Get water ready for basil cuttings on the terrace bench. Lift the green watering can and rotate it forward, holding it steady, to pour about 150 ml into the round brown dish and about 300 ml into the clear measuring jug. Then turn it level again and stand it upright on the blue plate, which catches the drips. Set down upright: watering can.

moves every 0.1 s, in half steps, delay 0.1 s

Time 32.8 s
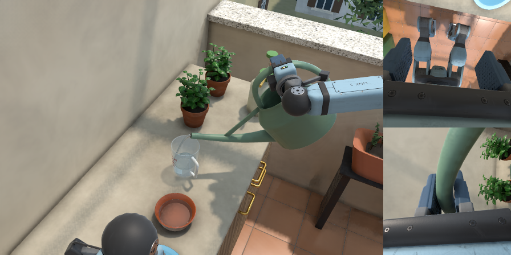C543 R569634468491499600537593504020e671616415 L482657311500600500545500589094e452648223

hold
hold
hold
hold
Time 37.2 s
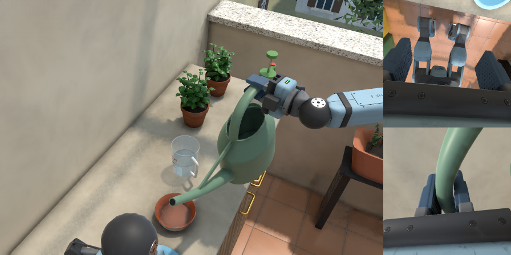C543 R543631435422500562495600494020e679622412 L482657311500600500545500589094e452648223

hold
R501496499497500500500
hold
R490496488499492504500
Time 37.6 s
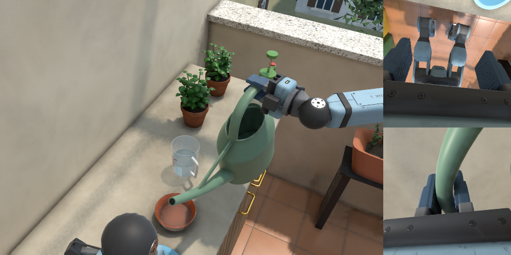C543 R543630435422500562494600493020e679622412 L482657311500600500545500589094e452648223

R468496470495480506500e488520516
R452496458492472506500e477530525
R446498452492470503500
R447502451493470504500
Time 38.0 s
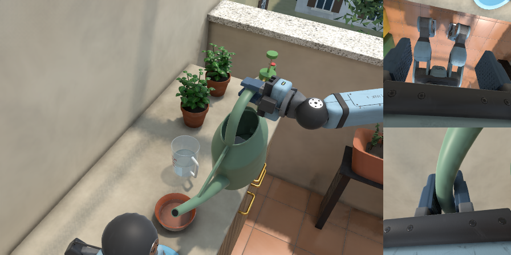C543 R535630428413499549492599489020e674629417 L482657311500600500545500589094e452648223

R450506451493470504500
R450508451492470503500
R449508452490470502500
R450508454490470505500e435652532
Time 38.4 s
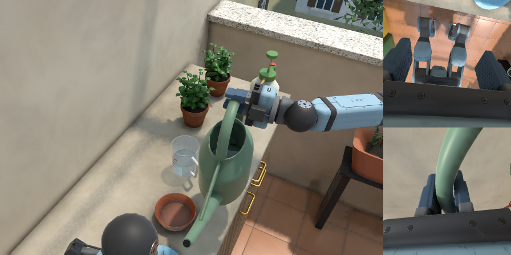C543 R524632418404500528495598483020e664649425 L482657311500600500545500589094e452648223

R452510455489470506500
R450506451490470505500
R450510445490470502500
R450514448489470500500
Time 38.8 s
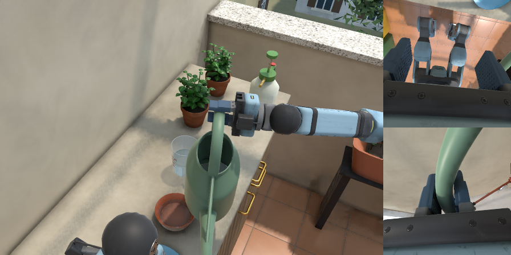C543 R513635407400498505497597476020e650668429 L482657311500600500545500589094e452648223

R453518451490470499500
R455520455490470499500
R456520453490470499500
R454522452490470499500
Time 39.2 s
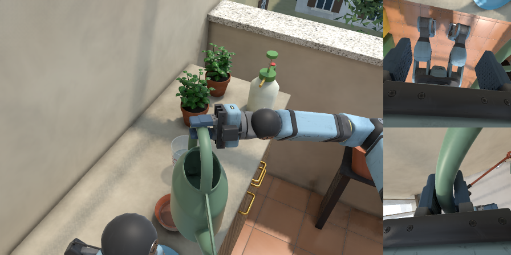C543 R502640397402498481504595471020e638670431 L482657311500600500545500589094e452648223

R453522454491472497500
R455524455493472496500e436526501
R455524455493470496500e426556491
R456524453491468497500e420568483
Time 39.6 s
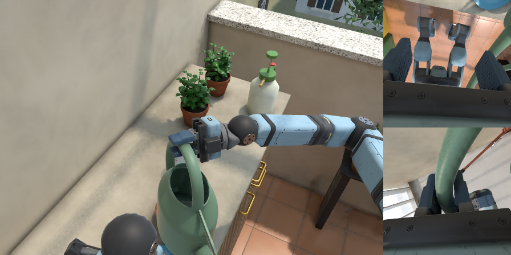C543 R491645386409499460512594469020e624677431 L482657311500600500545500589094e452648223

R454522452491470497500e420570477
R454520452493472496500e417564472
R454522452493472496500e418554470
R454522452493472496500e420544469
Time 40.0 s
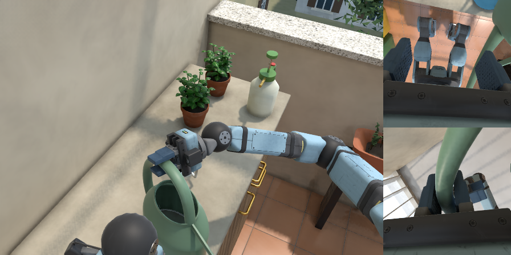C543 R481651376421498439521593470020e605692425 L482657311500600500545500589094e452648223

R456522453496470496500e420536466
R457520455497472497500e424528465
R460518458497476497500e431522466
R468516464497478497500e441512472
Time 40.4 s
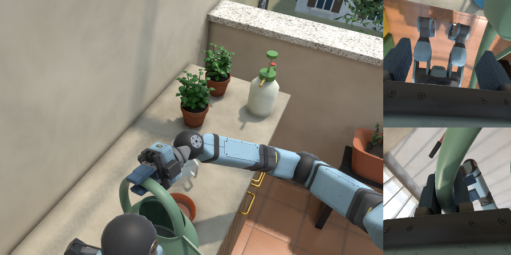C543 R471656365437498423528593475020e589699417 L482657311500600500545500589094e452648223

R474512473498482496500
R481506479498488496500
R488504486498492496500
R494502492497496494500
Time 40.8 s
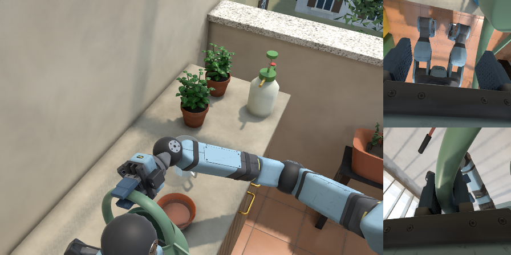C543 R466659360447498415531593479020e581701412 L482657311500600500545500589094e452648223

hold
hold
R501496499500498497500
hold
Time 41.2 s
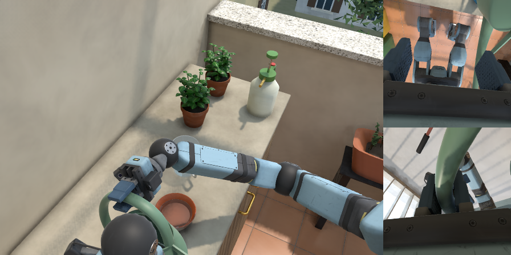C543 R465660359448498414532592479020e580700412 L482657311500600500545500589094e452648223

hold
R500500500
R501506501
R501514501
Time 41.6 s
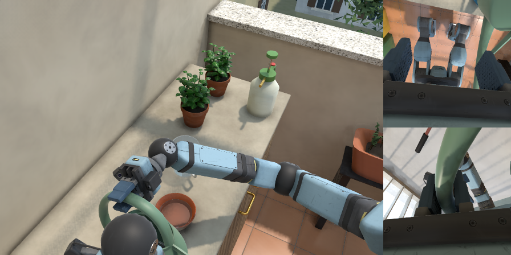C543 R465660359449499414532592479020e580701412 L482657311500600500545500589094e452648223

R500518500
R500522500497500494500
R501522499
R501518499
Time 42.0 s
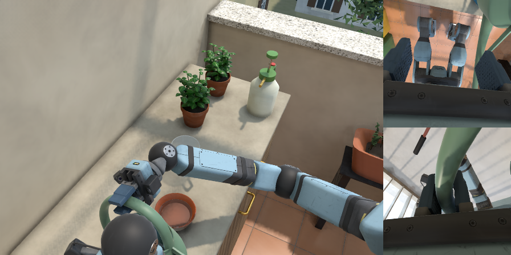C543 R465665359449499414533592479020e581704411 L482657311500600500545500589094e452648223

R501514499
R500512500
R500508500e503498503
R501502499e502496504
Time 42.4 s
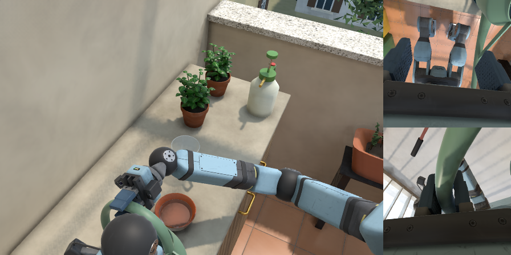C543 R465669359449499414533592479020e582705410 L482657311500600500545500589094e452648223

R501500499498500496500e500496503
Re501498501
hold
hold
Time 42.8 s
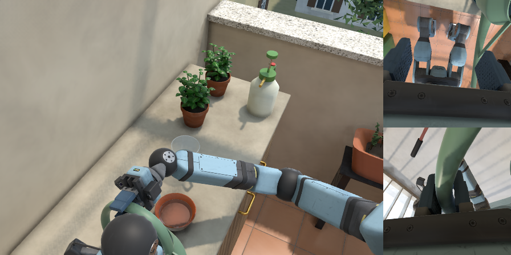C543 R465669359449499414533592479020e582705410 L482657311500600500545500589094e452648223

R501502499500500500529
hold
hold
hold
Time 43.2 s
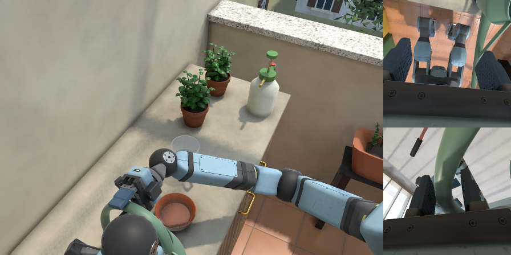C543 R465670359449499414532592479049e582705410 L482657311500600500545500589094e452648223

R500502503500500497526
R503500506
R508500512500500500500
R515500525
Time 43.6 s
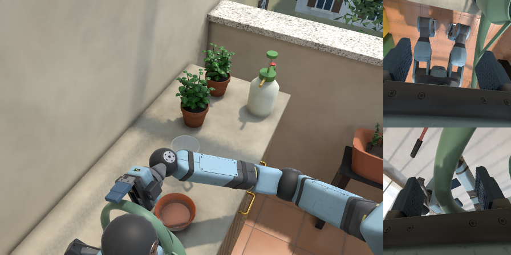C543 R466670360449499414533592479075e583705411 L482657311500600500545500589094e452648223

R524500539e526496513
R532500554e536494520
R539502564e542494520
R539502564e542494517
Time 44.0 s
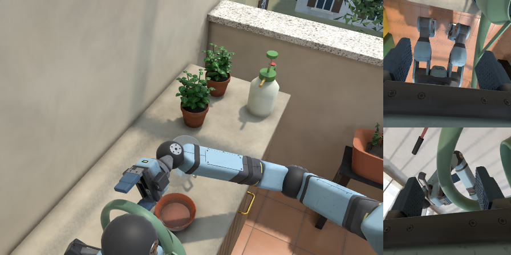C543 R472670370449499414533592479075e591704414 L482657311500600500545500589094e452648223

R535500557e533494514
R524500542e523496510
R514500526
hold
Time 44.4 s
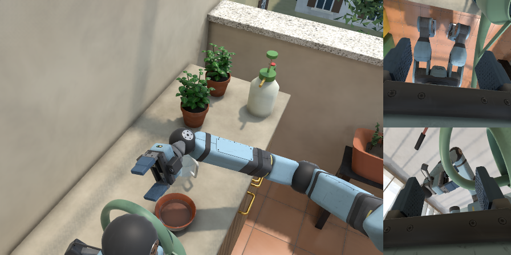C543 R478670381449499414533592479075e597703417 L482657311500600500545500589094e452648223

R503500503
R500500500
hold
hold
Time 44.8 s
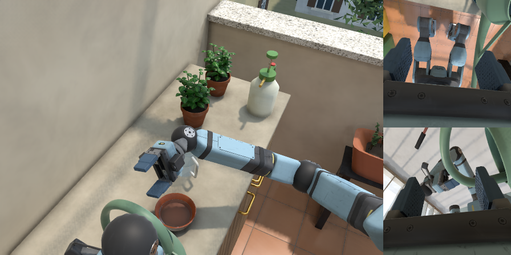C543 R479670382449499414533592479075e597703417 L482657311500600500545500589094e452648223

hold
hold
R499502501
hold
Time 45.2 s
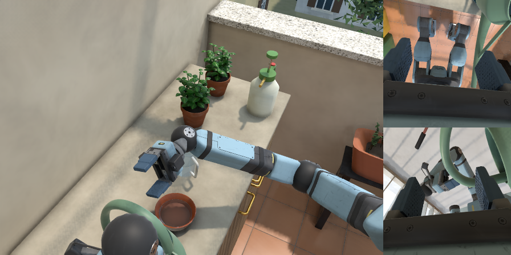C543 R479670382449499414533592479075e597703417 L482657311500600500545500589094e452648223

hold
hold
hold
hold
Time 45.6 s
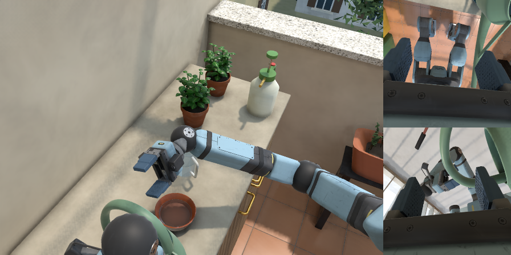C543 R478670382449499414533592479075e597703417 L482657311500600500545500589094e452648223

hold
hold
hold
hold
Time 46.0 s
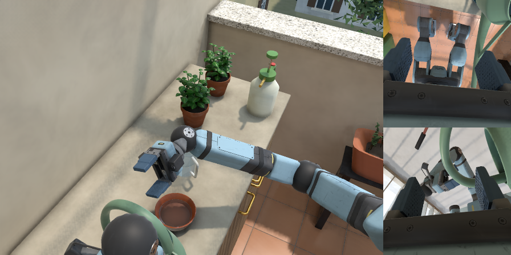C543 R478670382449499414533592479075e597703417 L482657311500600500545500589094e452648223

hold
hold
hold
hold
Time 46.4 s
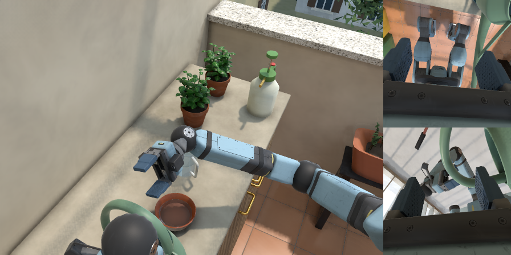C543 R478670382449499414533592479075e597703417 L482657311500600500545500589094e452648223

hold
hold
hold
hold
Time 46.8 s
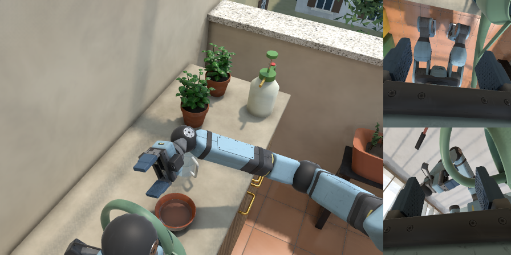C543 R478670382449499414533592479075e597703417 L482657311500600500545500589094e452648223

done
